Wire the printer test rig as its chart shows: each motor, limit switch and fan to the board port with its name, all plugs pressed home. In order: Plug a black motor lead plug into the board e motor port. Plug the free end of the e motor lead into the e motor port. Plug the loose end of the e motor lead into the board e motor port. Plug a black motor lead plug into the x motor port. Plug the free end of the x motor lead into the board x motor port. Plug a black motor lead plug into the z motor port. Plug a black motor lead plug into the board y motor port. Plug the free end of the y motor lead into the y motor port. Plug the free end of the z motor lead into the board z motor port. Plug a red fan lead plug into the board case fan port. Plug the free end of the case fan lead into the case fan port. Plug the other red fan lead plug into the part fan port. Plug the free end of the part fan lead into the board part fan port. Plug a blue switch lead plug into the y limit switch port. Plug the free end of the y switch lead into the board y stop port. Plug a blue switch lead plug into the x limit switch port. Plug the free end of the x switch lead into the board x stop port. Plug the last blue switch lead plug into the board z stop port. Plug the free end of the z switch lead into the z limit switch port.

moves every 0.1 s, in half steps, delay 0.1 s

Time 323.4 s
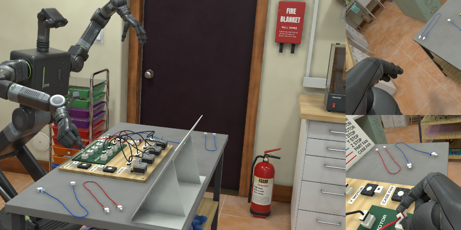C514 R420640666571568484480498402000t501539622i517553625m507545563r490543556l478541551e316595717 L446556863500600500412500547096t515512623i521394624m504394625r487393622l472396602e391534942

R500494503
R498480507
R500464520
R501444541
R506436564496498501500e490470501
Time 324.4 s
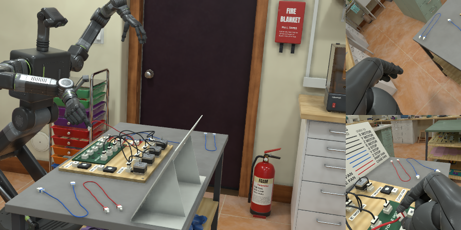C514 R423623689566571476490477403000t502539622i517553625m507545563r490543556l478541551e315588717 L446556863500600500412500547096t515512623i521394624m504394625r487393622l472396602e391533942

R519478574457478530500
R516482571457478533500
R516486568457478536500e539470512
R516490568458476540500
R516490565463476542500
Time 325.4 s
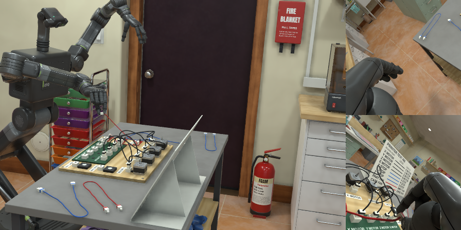C514 R431619722528577443558439446000t502539622i517553625m507545563r490543556l478541551e335575724 L446556863500600500412500547096t515512623i521394624m504394625r487393622l472396602e390533942

R517504564475478552500
R519506565478478552500
R519510568481478552500
R517516570485478551500
R517522572488480551500
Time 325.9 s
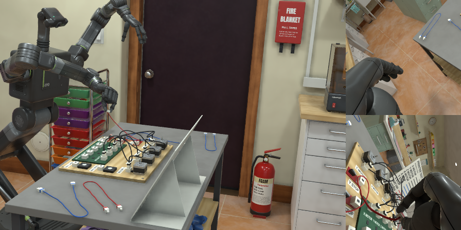C514 R435621738506572431589465471000t502539622i517553625m507545563r490543556l478541551e348566733 L446556863500600500412500547096t515512623i521394624m504394625r487393622l472396602e390533942

R517528578491480548500
R520534584494482542500
R520544584497488531500
R517556581497492520500
R513568574
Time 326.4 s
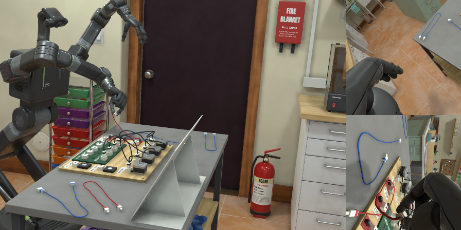C514 R440630758490567426599498486000t502539622i517553625m507545563r490543556l478541551e364565747 L446556863500600500412500547096t515512623i521394624m504394625r487393622l472396602e390533942

R510574562e549560536
R506574544501500499500e539570523
R502566528
R500546514
R498528510
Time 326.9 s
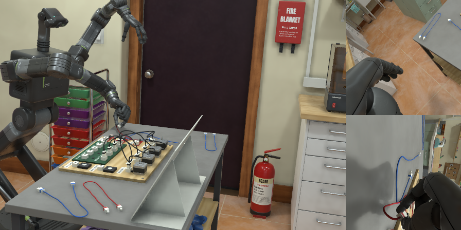C514 R443648770490566426599500487000t502539622i517553625m507545563r490543556l478541551e375578756 L446556863500600500412500547096t515512623i521394624m504394625r487393622l472396602e390533941

hold
R497502500t513518495i502485493
hold
hold
R504500504
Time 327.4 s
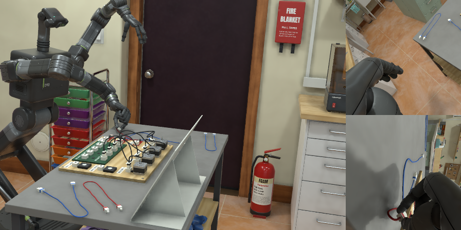C514 R443651771490567426599500487000t501538622i517552624m507545563r490543556l478541551e377580757 L446556863500600500412500547096t515512623i521394624m504394625r487393622l472396602e390533942

R513502510
R520506517
R520508517
R515508516
R510506510t510515497i502489496
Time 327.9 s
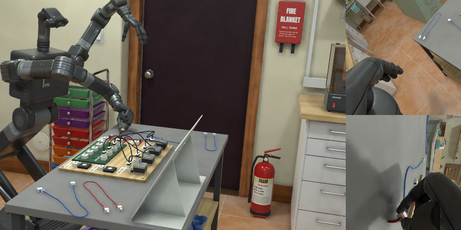C514 R447653775490567426599500487000t501538622i517552624m507545563r490543556l478541551e379582761 L446556864500600500412500547096t515512623i521394624m504394625r487393622l472396602e390533942

R504502504t504505499i501496499
Rt500499500i500501500
Rt500498500
Rt501498500i499502500
Rt501498500i499503500
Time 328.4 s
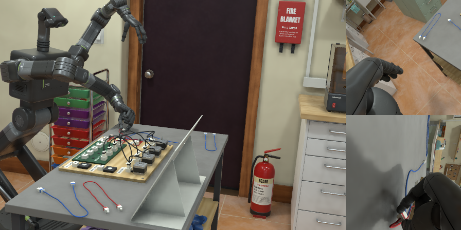C514 R448653776490567426599500487000t499536622i517553625m507545563r490543556l478541551e380583763 L446556863500600500412500547096t515512623i521394624m504394625r487393622l472396602e390533942

Rt505494500i499507500m500500502r500499501l500499501
Rt511488501i498515500m500501504r500500503
Rt514486501i499517500m500499505r500498506l501498505
Rt513490502i499510501m500498508r500499504l501499504
Rt507497501i500503501r500498506
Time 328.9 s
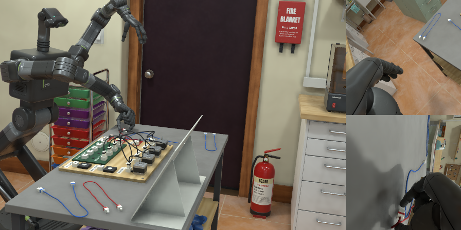C514 R448653776490567426599500487019t511524623i515569625m507545567r490542560l478540554e380583763 L446556863500600500412500547096t515512623i521394624m504394625r487393622l472396602e390533942

Rt502502501m500499505r500499505l500501503
Ri500498500r500498503l500500503
R499498501t501503500m500500502r500500502
Rt501503500
Rl501500501
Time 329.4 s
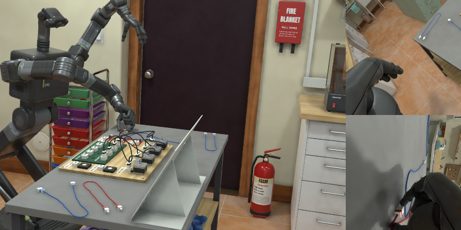C514 R448653776490567426599500487018t514523625i515570625m507543573r490540565l478540558e380583763 L446556863500600500412500547096t515512623i521394624m504394625r487393622l472396602e390533942

R497494500
R499484501t502502500
R499474504l500499501
R496466507t500500499
R496462510t499499500
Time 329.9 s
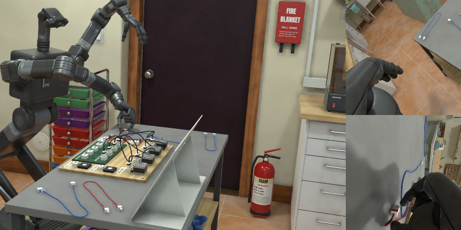C514 R448650776490567426599500487016t516526625i515569625m507543574r490540566l479539559e380582763 L446556863500600500412500547096t515512623i521394624m504394625r487393622l472396602e390533941

R497464508
R498470507
R497484503
hold
hold
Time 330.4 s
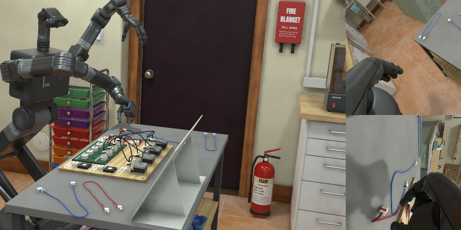C514 R448644778490567426599500487017t515524625i515569625m507543574r490540566l478539560e379578764 L446556863500600500412500547096t515512623i521394624m504394625r487393622l472396602e390533942

hold
hold
hold
hold
hold
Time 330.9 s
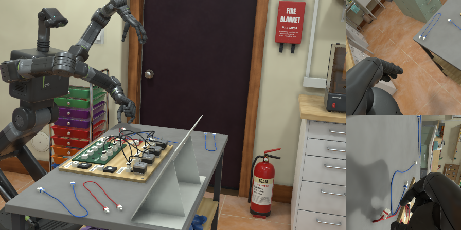C514 R448644778490567426599500487017t515524625i515569625m507543574r490540566l478539560e379578764 L446556863500600500412500547096t515512623i521394624m504394625r487393622l472396602e390533941

hold
hold
hold
hold
hold
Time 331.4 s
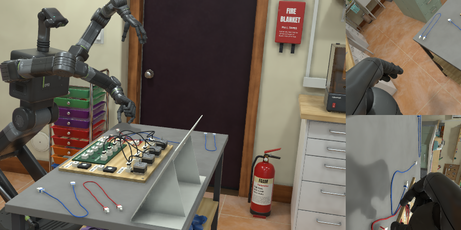C514 R448644778490567426599500487017t515524625i515569625m507543574r490540566l478539560e379578764 L446556863500600500412500547096t515512623i521394624m504394625r487393622l472396602e390533942

hold
hold
hold
hold
hold
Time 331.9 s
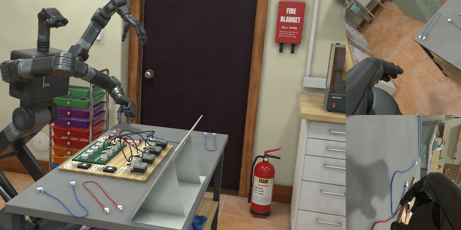C514 R448644778490567426599500487017t515524625i515569625m507543574r490540566l478539560e379578764 L446556863500600500412500547096t515512623i521394624m504394625r487393622l472396602e390533942

hold
hold
hold
hold
hold
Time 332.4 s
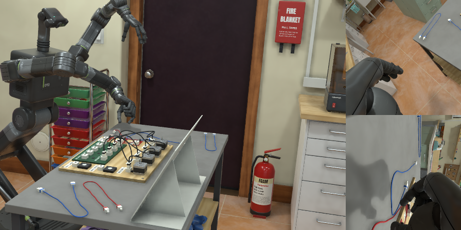C514 R448644778490567426599500487017t515524625i515569625m507543574r490540566l478539560e379578764 L446556863500600500412500547096t515512623i521394624m504394625r487393622l472396602e390533942

hold
hold
R485490496499498504500t500502500i500498500
R472484491497496511500t500503500
R461478485495490524500t501509498i501492498m500500499r500500499l500501499
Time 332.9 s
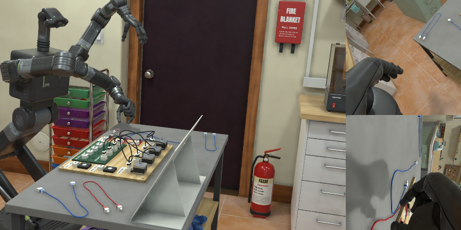C514 R446643778489566425599502488016t515525625i515569625m507543574r490540566l478539560e379577763 L446556863500600500412500547096t515512623i521394624m504394625r487393622l472396602e390533942

R456480487492486535500t500502500i500498500m499500500r500500501l501500500
R463494488492484538500t500507498i500493498m500500499r500500499l501500499
R476514493494486534500t499498501i499502501m500501501r500500501l500500501
R490524496497492520500t500503499i500497499m500501500r500500499l500501500
R496524499498498507500t500496501i500503501m500500501r500500501l500500501
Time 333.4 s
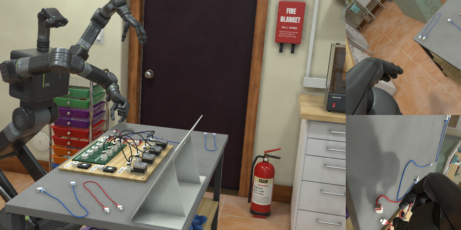C514 R438642775481558420596529498008t515531624i515564625m507543574r490540566l479539559e376573760 L446556863500600500412500547096t515512623i521394624m504394625r487393622l472396602e390533942

R497514500
hold
hold
R494508491
R493520482
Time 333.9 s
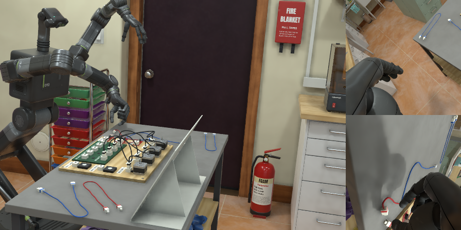C514 R438645775481557420595530498011t515528624i515565625m507543574r490540567l479539560e377574761 L446556863500600500412500547096t515512623i521394624m504394625r487393622l472396602e390533942

R493532476501498501500
R495536477
R495530483501498499500
R496520493
R496508499
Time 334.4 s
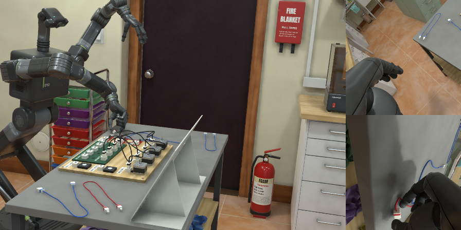C514 R437652770482558420596530500011t515528624i515565625m507543574r490540567l479539560e376578758 L446556863500600500412500547096t515512623i521394624m504394625r487393622l472396602e390533941

hold
Ri500502501
Rt500503500i500499501
Rt500505500i500497501
R496506499t500505500i501496500
